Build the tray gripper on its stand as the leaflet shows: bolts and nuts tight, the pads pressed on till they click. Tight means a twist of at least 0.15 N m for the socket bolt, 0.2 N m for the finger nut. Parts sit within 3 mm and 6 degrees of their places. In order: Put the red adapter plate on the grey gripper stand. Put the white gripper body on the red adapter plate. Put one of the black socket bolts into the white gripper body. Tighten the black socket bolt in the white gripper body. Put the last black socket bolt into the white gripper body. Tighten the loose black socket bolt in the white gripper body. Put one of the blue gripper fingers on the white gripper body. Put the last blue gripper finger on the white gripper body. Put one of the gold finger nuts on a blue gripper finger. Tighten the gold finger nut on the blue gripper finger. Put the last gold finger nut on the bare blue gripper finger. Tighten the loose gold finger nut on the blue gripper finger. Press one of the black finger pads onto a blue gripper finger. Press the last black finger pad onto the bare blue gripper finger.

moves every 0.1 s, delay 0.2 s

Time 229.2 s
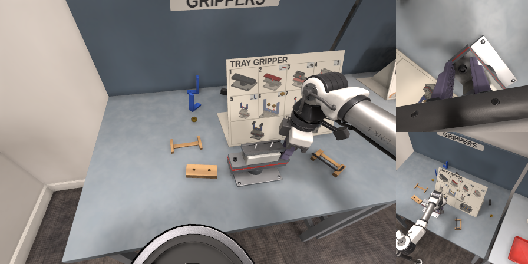C547 R569612331500600500467500406017e587550243

R500499502500464500500e504514502
R500500503500457500500
R501501503500456500500
R500500502500456500500
R500499501501460500483
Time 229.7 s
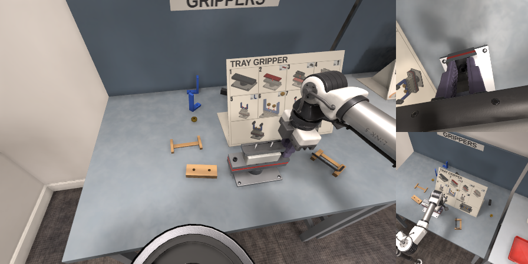C547 R569612332500600500526500403017e588556244

R500499501501476500500
R500500500500491500500
hold
hold
hold
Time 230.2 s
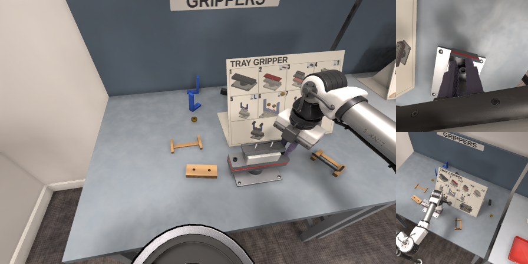C547 R569612333500600500560500420012e589558244

R500501499500504500500
R501501499500515500500
R501501499499527500500
R501501499499532500500
R500501498500533500500
R500501498500533500500
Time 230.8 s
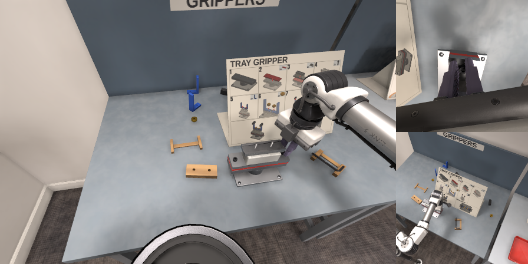C547 R569612332499600500531500405012e588555244

R500501498500533500500
R500501499500533500500
R499501499499530500500e499496500
R499501500500518500500
R499501500500506500500
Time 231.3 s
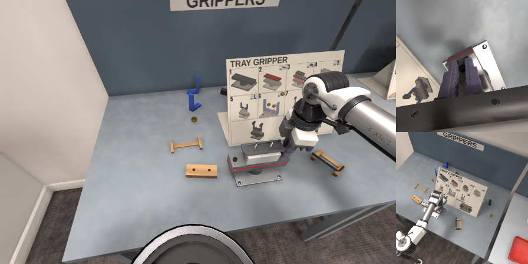C547 R569612331500600500477500403012e587551243

hold
R500501501
R500500500500500500500
hold
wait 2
R500500500500500500515
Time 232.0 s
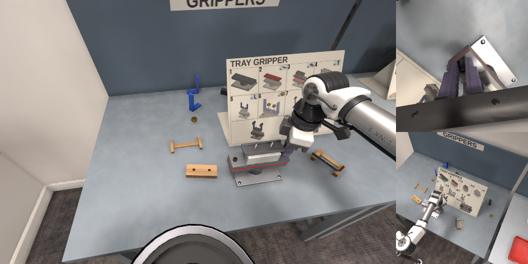C547 R569612331500600500466500406012e587551242

R500500500500500500505
hold
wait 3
R500500500500497500500
R500500501500483500500
R500501502500467500500
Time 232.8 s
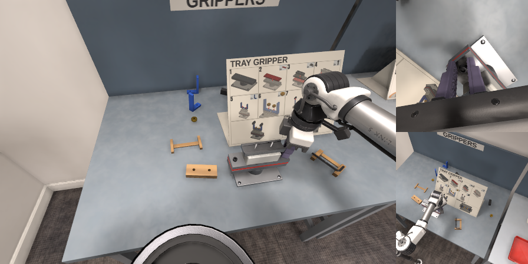C547 R569612331500600500467500406017e587551242

R500501503500458500500
R500501502500456500500
R500500502500456500500
R499500502500458500483
R499500502500472500500
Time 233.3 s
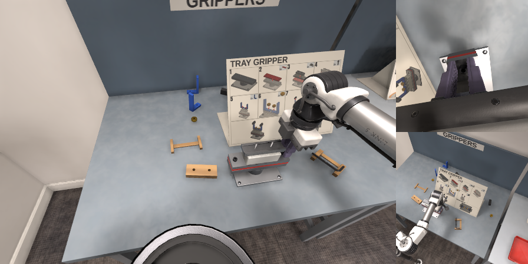C547 R569612332500600500538500407017e588556244

R500500501500489500500
hold
hold
hold
R500500500500501500500
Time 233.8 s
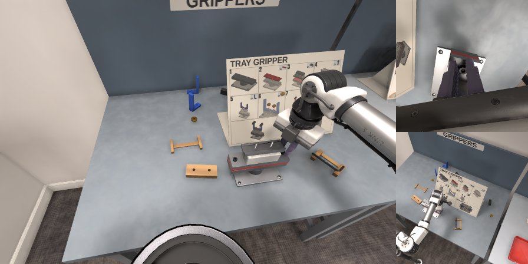C547 R569612333500600500560500420012e589558245

R500500499500512500500
R501500498500525500500
R501500498500532500500e499496498
R501500498500533500500
R500500498500533500500
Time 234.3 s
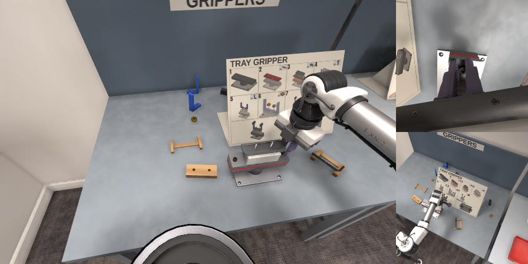C547 R569612332500600500533500406012e588556244

R500501498500533500500
R500501498500533500500
R500501498500531500515
R500501499500521500505
hold
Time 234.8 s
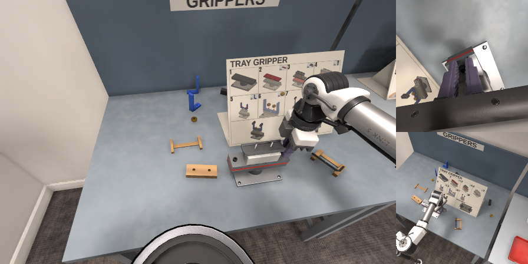C547 R569612331500600500479500402012e587552243

R500500500
hold
hold
R500500500500498500500
R500500501500484500500
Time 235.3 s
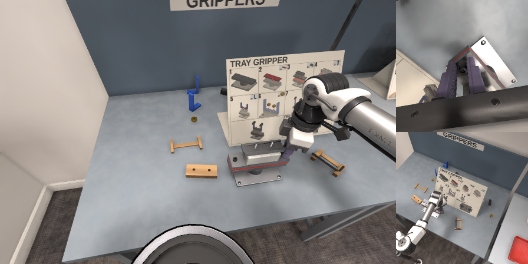C547 R569612331500600500467500406017e587551242

R500499503500467500500
R500499503500458500500
R500500502500456500500
R499500502500456500500e503513504
R498500502500458499483
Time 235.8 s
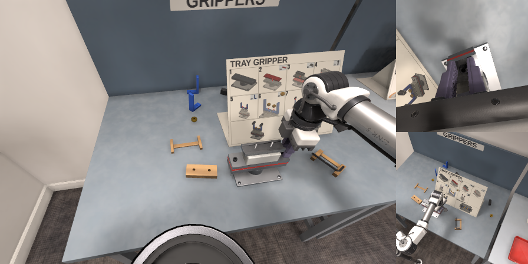C547 R569612332499600500514500401017e588555244

R499500502500472499500
R500500500500489500500
R500500500
R500500500500501500500
R500500500500512500500
